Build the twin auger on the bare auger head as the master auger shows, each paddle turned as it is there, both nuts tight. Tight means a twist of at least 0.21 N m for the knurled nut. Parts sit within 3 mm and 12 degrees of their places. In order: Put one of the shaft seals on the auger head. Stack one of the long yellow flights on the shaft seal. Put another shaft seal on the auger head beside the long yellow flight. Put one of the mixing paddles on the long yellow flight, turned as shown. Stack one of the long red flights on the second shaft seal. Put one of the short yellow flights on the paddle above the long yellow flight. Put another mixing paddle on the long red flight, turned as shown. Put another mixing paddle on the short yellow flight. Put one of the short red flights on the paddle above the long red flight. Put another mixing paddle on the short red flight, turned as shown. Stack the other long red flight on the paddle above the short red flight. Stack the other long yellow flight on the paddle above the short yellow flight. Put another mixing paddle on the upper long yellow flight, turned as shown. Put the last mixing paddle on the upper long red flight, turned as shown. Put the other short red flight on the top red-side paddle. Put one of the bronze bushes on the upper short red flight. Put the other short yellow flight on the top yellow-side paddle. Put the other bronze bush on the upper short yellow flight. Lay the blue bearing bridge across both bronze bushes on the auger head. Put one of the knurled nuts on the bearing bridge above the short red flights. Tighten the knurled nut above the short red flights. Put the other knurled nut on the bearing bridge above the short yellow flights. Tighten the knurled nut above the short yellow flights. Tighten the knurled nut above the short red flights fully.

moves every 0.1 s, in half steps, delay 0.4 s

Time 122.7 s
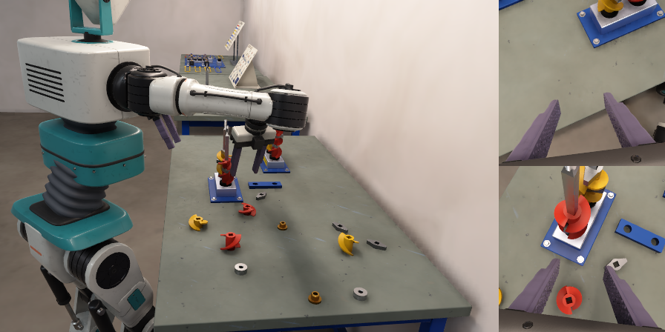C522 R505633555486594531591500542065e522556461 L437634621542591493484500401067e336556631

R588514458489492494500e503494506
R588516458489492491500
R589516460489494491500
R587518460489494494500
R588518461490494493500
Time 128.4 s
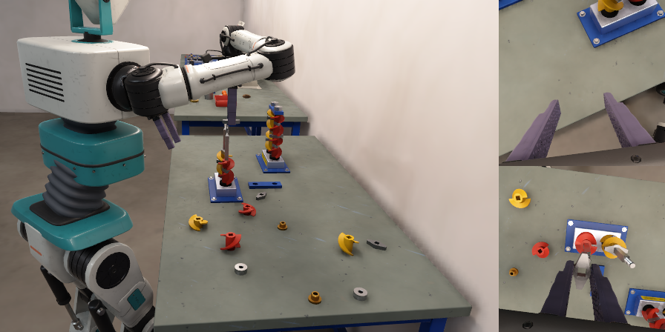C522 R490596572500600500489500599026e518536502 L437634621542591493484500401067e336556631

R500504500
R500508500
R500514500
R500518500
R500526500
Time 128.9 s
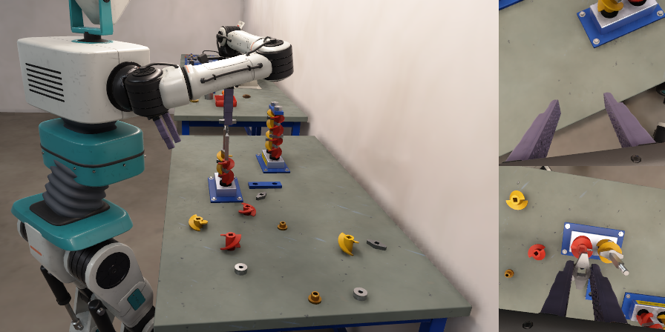C522 R488597573500600500487500599026e518537504 L437634621542591493484500401067e336556631

R500534500
R500538500
R500540500e501512501
R500554500e503518500
R500572500e504532501
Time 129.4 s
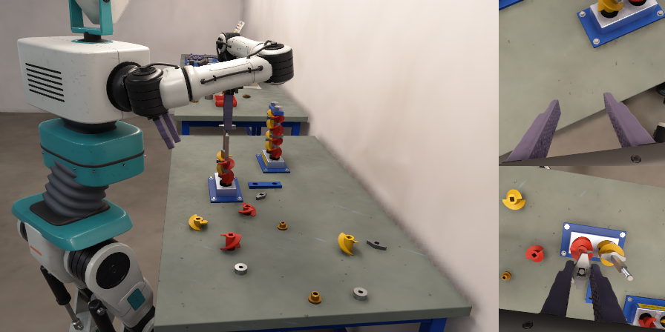C522 R488601573500600500487500599026e518539504 L437634621542591493484500401067e336556631

R501580499e501534507
R500576500
R500552500
R500526500500500500513
R500510500
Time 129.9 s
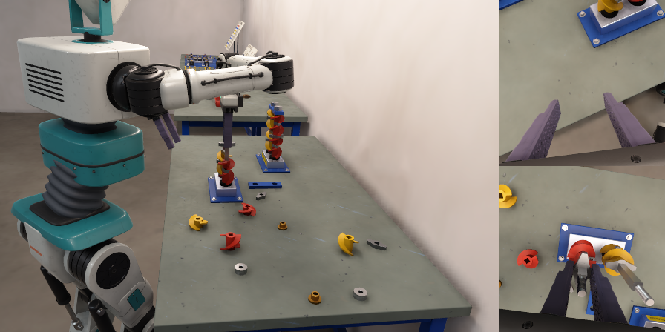C522 R488619573500600500487500599026e519545505 L437634621542591493484500401067e336556631

hold
hold
hold
hold
hold
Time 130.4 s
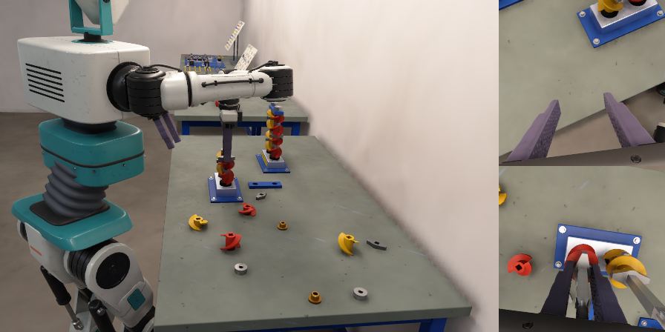C522 R488629573500600500487500599026e519550506 L437634621542591493484500401067e336556631

hold
R476496496
R452492488499500501500
R448494461499498507500
R455498432500498511534
R477504414498500513500
R497508402497500514500
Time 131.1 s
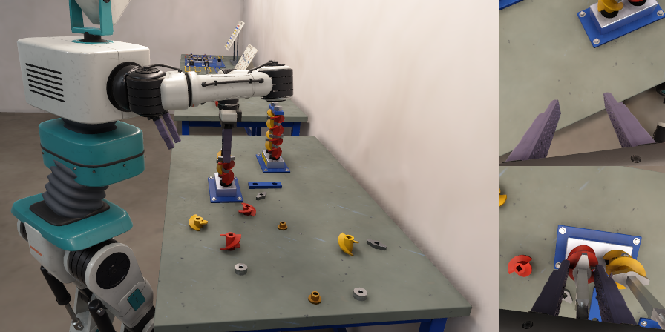C522 R488629573500600500488500599039e519550506 L437634621542591493484500401067e336556631

R509510404497498514500
R516512405497498514500
R519512405497500514500
R522512405496500513500
R525514408496498513500
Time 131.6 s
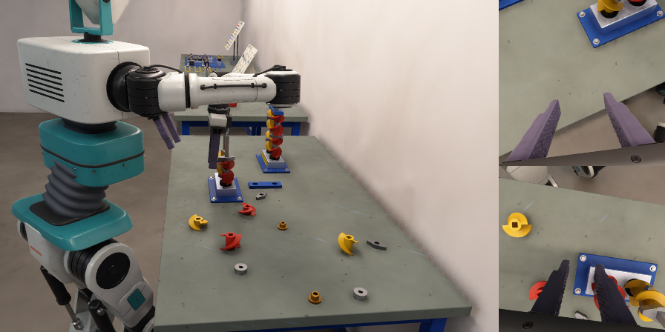C522 R477628557492600499487500599039e523552491 L437634621542591493484500401067e336556631

R525514408497498514500
R525514408497498514500
R525516408496498513500
R526516410496500513500
R525518411496500513500
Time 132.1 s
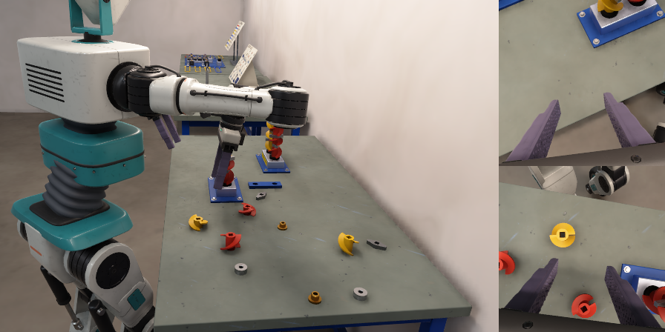C522 R483632528478597498486499599073e522555460 L437634621542591493484500401067e336556631

R523524413496498513500
R523530418497498511500
R516534439497500508500
R509534466497500506500
R504522487
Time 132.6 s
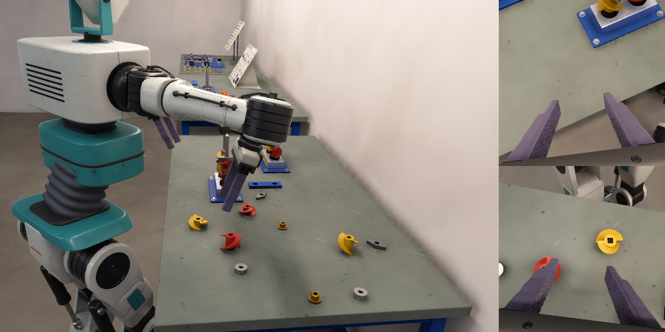C522 R490636503465594495485499599073e509555433 L437634621542591493484500401067e336556631

hold
hold
hold
hold
R499518501
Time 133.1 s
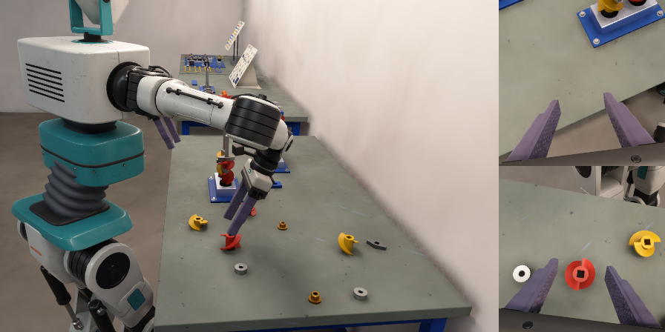C522 R494644489458590494484500599073e504554426 L437634621542591493484500401067e336556631

R499538501
R500564500
R500578500
R500554500
R501520501
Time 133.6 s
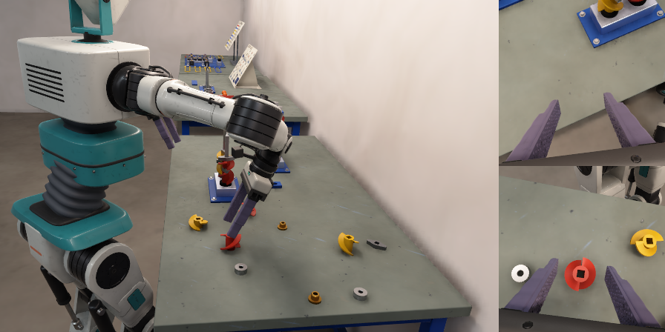C522 R493647489458591493484500599073e505555427 L437634621542591493484500401067e336556631

R500504500
hold
hold
R501500501500500500471
hold
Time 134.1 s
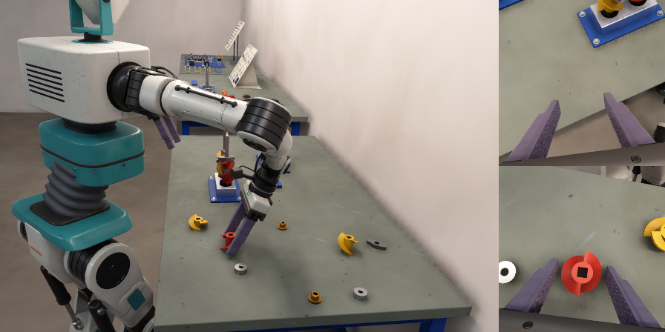C522 R493660489458590493484500599073e509557433 L437634621542591493484500401067e336556631

R500500500
hold
hold
hold
hold
hold
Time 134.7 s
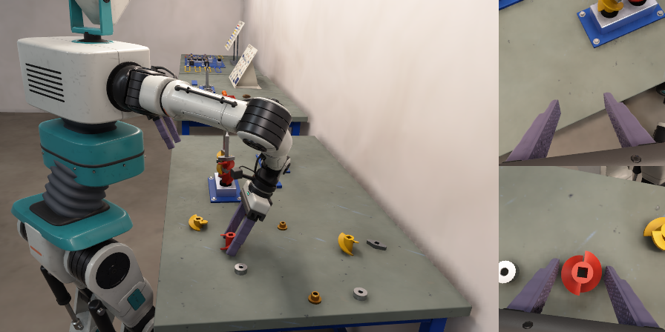C522 R493660489458591493484500599070e509557433 L437634621542591493484500401067e336556631

R500476503500506500500
R500450506500514500500
R498434513500524500500e471490464
R497426523500530500500 Le501494501
R495424532500532500500
R495426541500534503500
R495430549500536503500
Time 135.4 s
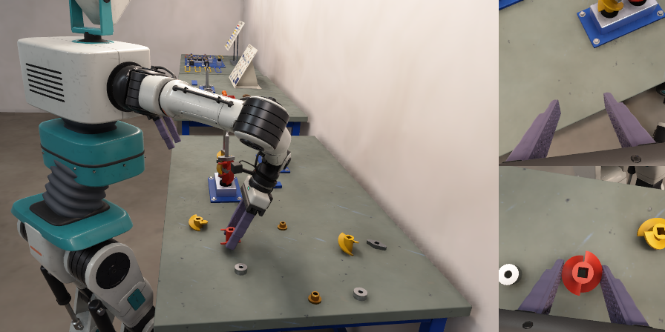C522 R493655490458591495489500599055e507556430 L437634621542591493484500401067e336556631

R497434557500534500500
R495438561500534500500
R492442564501534501500
R495446566501534501500
R497448568501534501500
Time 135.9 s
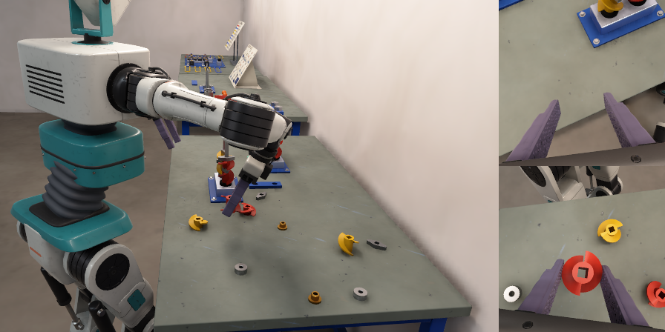C522 R493634500459591509521500598055e501554423 L437634621542591493484500401067e336556631

R495450569501534501500
R494452571501536501500
R495454572500536500500e531492543
R495456575500534500500e532484550 Le499496501
R495458575501534499500
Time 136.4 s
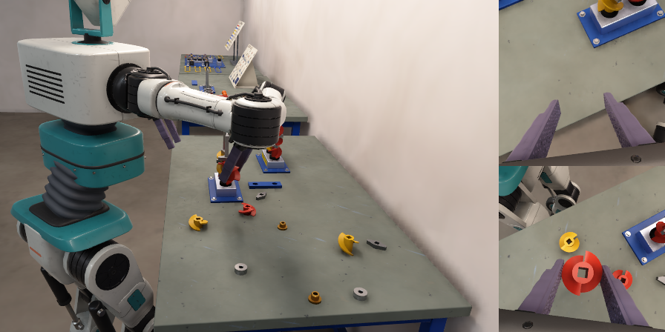C522 R491618517464591522552500586055e506555428 L437634621542591493484500401067e336556631

R495460575500536500500e528482557
R497462576501536501500e528476562
R498462578503534500500
R495468578501534499500
R495474581500534500500
